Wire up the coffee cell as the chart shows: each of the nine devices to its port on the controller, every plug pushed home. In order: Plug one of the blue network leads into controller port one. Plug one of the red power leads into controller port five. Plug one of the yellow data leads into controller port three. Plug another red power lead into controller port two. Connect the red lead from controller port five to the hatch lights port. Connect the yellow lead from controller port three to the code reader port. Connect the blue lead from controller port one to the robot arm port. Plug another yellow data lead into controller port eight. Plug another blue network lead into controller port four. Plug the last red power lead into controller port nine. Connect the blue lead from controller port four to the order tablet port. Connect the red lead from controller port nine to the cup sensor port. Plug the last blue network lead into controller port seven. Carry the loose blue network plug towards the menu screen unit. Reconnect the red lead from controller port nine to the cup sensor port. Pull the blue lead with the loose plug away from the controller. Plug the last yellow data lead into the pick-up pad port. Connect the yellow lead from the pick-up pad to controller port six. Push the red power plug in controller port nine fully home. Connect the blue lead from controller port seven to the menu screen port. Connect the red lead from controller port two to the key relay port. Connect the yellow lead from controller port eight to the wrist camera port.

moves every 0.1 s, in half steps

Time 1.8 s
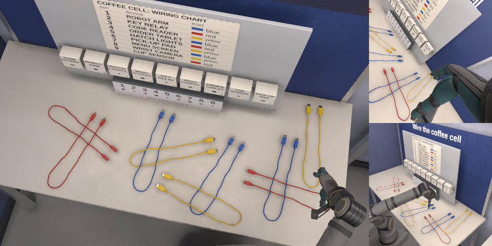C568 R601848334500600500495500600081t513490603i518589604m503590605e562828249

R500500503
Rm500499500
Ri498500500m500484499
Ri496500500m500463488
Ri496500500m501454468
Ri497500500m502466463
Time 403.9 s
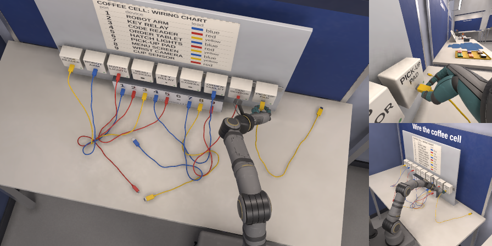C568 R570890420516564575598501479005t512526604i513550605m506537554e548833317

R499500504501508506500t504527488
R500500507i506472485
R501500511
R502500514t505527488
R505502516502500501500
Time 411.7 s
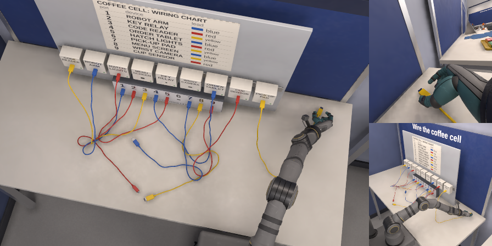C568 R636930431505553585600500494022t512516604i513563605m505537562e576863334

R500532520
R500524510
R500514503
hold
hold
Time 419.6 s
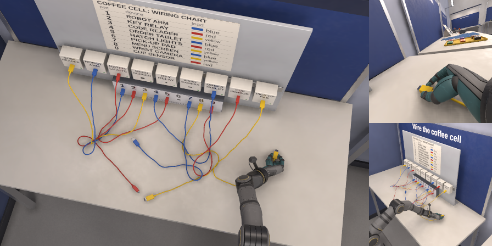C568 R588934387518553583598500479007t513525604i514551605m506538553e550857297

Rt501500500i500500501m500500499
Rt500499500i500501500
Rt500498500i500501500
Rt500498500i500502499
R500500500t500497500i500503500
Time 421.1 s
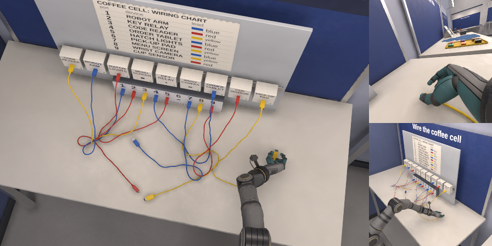C568 R588927387517553583598500480015t513520604i513559605m506537562e550852294

hold
hold
hold
R497492480496500502500
R492488461489500504500
R489488441484502505500
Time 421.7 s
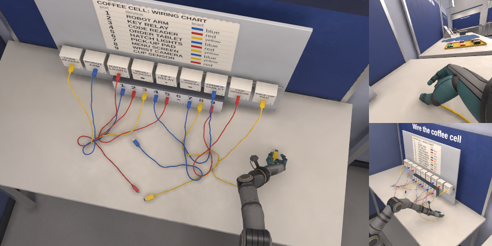C568 R587925384517555582598500480015t513520604i513559605m506537562e550849292

R489494436481502505500
R491502445482500504500
R492504461488500503500
R496504479
hold
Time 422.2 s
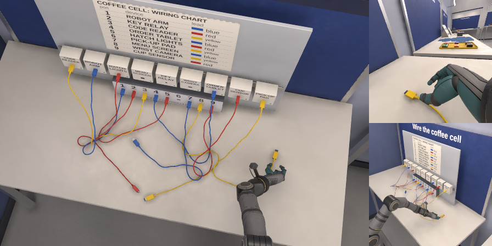C568 R585925374516564575598500479015t513520604i512559605m506537562e550842287

R500502497497500500500
hold
hold
hold
R504502521500506500500
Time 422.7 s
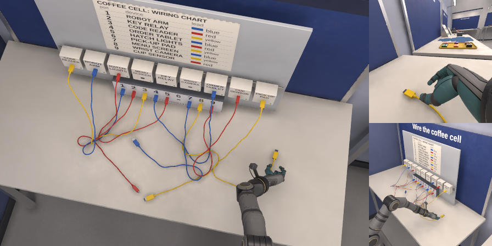C568 R585926374516565575598500479015t513520604i513559605m506537562e550842287

R507506540500512500500
R508518559500516500500
R508526562501516498500
R507534550501514498500
R504538534
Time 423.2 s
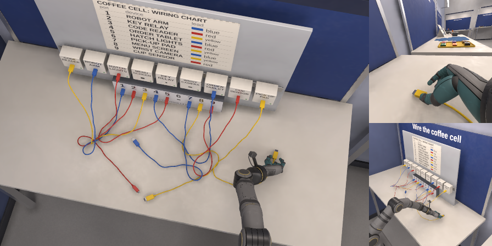C568 R586929383523564573595500470015t513520604i512559605m506537562e550853295

R504532518
R504524508
hold
R500506500
hold
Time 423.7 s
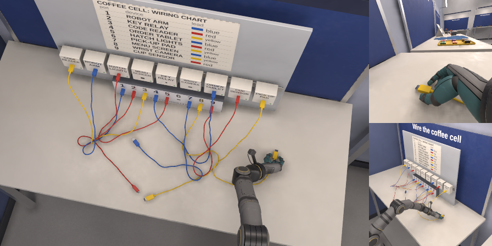C568 R587934386525564573595500468015t513520604i512559605m506537562e550858298

hold
Rt499499500
hold
Rt499505500i500496500
hold
Ri500495500
Rt499504500i500495500
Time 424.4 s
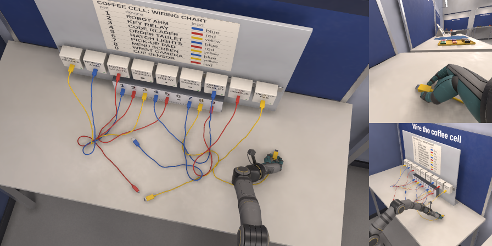C568 R587934386525564573595500468009t513524605i513555605m506537562e550858298

Rt499504500i500495500
Rt500504500i501495500
Rt500503499i501497499
Rt500509497i501491497m500500498
Rt500511496i501489496m500500497
Rt500507498i501494498
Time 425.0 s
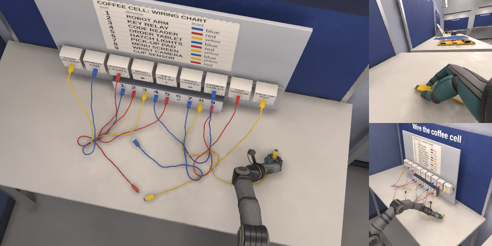C568 R587934386525564573595500468005t514527604i513552605m506537561e550858298

Rm500500497
hold
Rm500500497
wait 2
R496474489m500500498
R488446476
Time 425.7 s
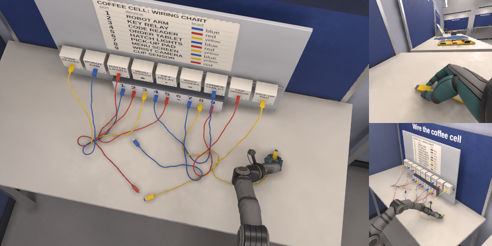C568 R587934386525564573595500468005t513527604i513552605m506537556e550858297

R469424456
R449420438499496502500
R432428425499494502500t500508498i501492498m500501499
R421438416499492502500t500509497i501490497m500501498
R414448411500492500500t501511496i502489496
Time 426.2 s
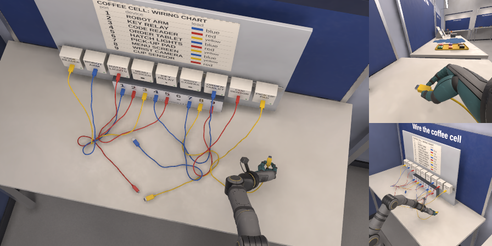C568 R576919373522564573596500471006t513527604i513552605m506538554e546840286

R410454411500492500500t501512496i502487496
R411458412500492500500t501514496i502486495
R413460416500492500500t501515495
R428466430498492499500
R447476447t502514495
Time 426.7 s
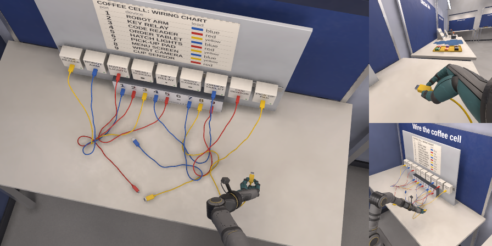C568 R557909355517564575597500477005t513527604i513551605m506538553e541828271

R470486470
R487494487499500502500
Rt501509497i502490496
Rt500505499i501494498
hold
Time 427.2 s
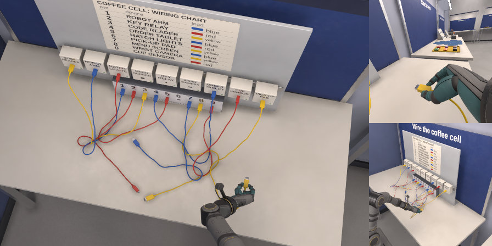C568 R553908351517564575598500478006t513527604i513552605m506538553e540826267

hold
Rt501507498m500500501 B501502500
B505509500
B510518500
B515528500
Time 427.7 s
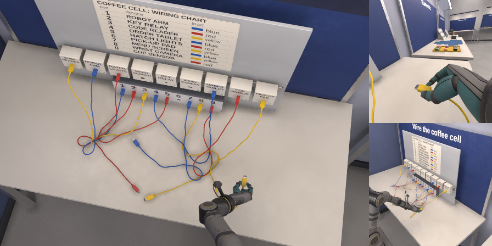C568 R550908354516564575598501478006t514526604i513552605m506538554e537826270

B519536500
R499500502 B523544500
B527550500
B530555500
B532558500
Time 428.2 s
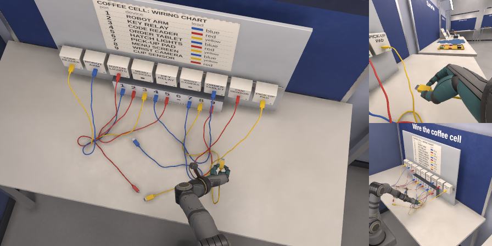C568 R529908371516564575598500478006t514526604i513552605m506538554e516826287

B532560500
B532560500
B531558500
B530555500
B527550500
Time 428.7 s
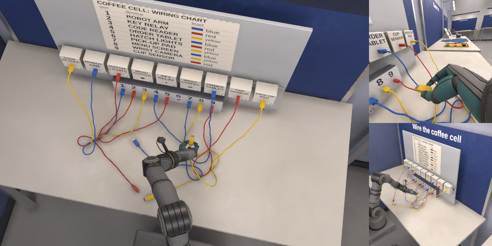C568 R502908394517564575598500478006t514526604i513552605m506538554e489826310

B524544500
B520536500
B515528500
B509518500
B504508500
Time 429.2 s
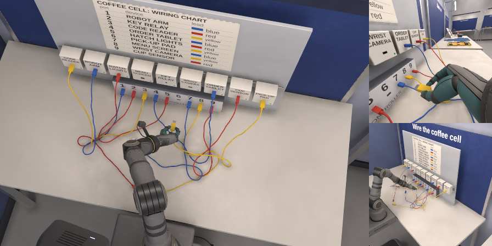C568 R486908407517564575598500478006t514526604i513552605m506538554e473826323

hold
hold
hold
hold
hold
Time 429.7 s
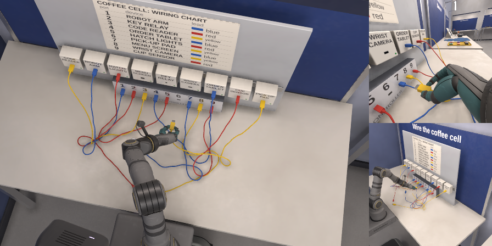C568 R486908407517564575598500478006t514526604i513552605m506538554e473826323

hold
R504514518
R506530538
R510548563
R513558578500498500500
R515556585t501508498i501492498
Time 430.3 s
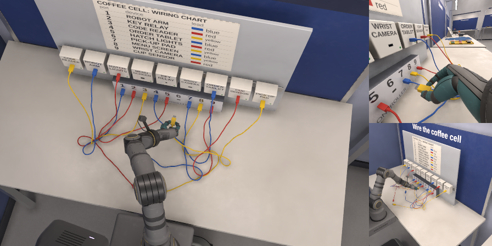C568 R487914416517565575598500478006t514527604i513552605m506538554e473832333

R517550583t501510497i501491497m500500499
R516538575t501511497i502489497
R515526562t501512496i502488496
R512516547t501514495i502486495
R510508533t501515495
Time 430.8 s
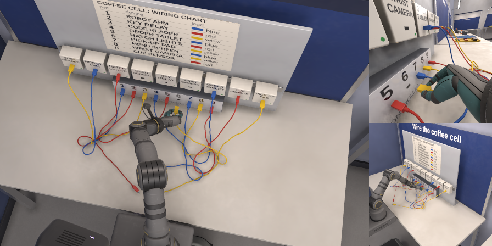C568 R490922430516565574598500479005t514527604i513552605m506538553e473842344

R505504519t501512497i502488496
Rt501507498i501492497
Rt501505498i501494498
Rt501506498
Rm500500501
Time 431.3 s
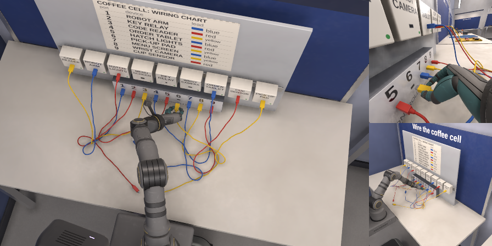C568 R490923434516564575598500479006t514526604i513552605m506538553e473844345

hold
hold
R500498503500502497500
R499498504499504494500
R500498507
R503498510
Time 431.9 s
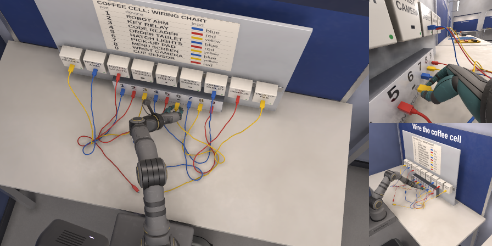C568 R490923435519564574597498477006t514526604i513552605m506538554e473845346

R504500511
R506500512
R503500512502502507500
R501498511503506512500
R501498508
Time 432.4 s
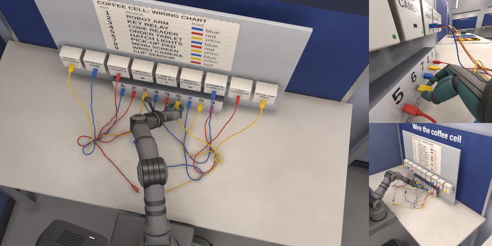C568 R491923437518564575597502475006t513527604i513552605m506538554e473847347

Rt501507498i501492498
Rt501509498i501491498m499500499
Rt502511497i502489497
Rt502512497i502487496
Rt502513496i502485495
Rt503515495i503484494
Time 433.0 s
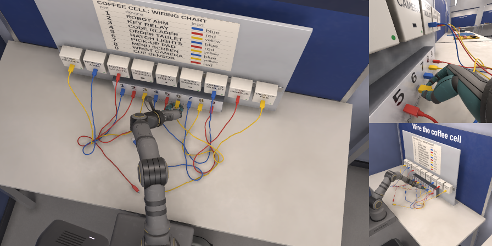C568 R491923437517564575597503475005t513528604i513552605m505538553e474847347

hold
R502502504500502497500i503483493
R499502504499506492500t503516494
R498504506497506490500
R498504509
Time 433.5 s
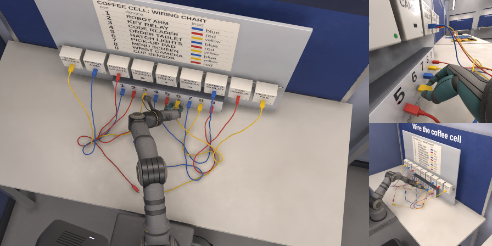C568 R490923437522564573596499472004t513528604i513551605m505538553e473848348

R501502511500502497500
R504500511
R504500511
hold
hold
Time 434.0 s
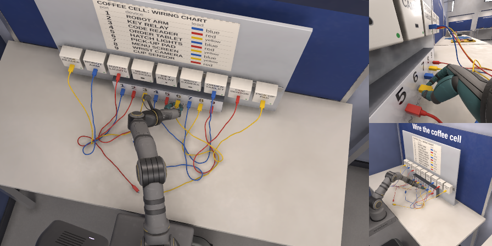C568 R491923438523564573596498471004t513528604i513552605m505538553e472850349

hold
R503502510500500503500t504518493i504480491
R503502510502500504500t504522491i504477489
R503502512502500504500i505476489
R503502515
R502502517t505522490
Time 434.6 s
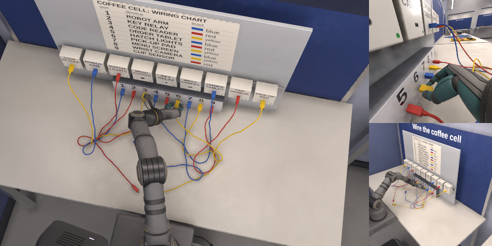C568 R491923439522564574596501471004t512528604i513551605m505538553e473850349

R504502518
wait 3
Rt505521492i505477490
R504500505t505519493i504479491
Rt505518494i504480492
R503502502t504517494i503481493
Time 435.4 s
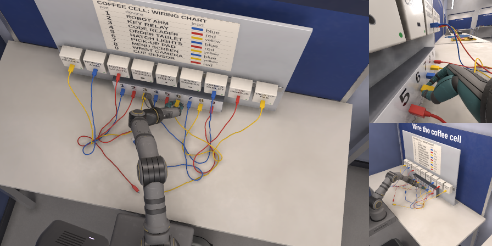C568 R491923440522564574596501471004t513528604i513552605m505538553e473850350

Ri503482493
Rt504517494
Rt504516494
Ri503483493
hold
hold
R502500501
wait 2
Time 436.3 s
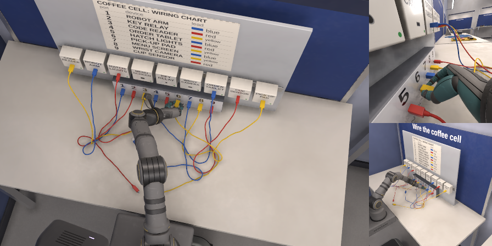C568 R491923439522564574596501471004t514528604i513552605m505538552e473850350

hold
R502500501
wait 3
Rt502511497i502488496
Rt500503499i500496499
Rt500499500i500501500
Rt500499500i500501500
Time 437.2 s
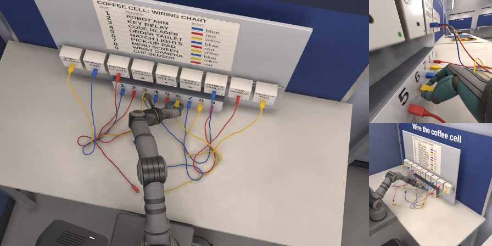C568 R491923439522564574596501471006t514527604i513552605m505538552e473850350

Rt500498500i500502500
Rt501498500i500502500
Rt501497500i500503500
Ri500502500
hold
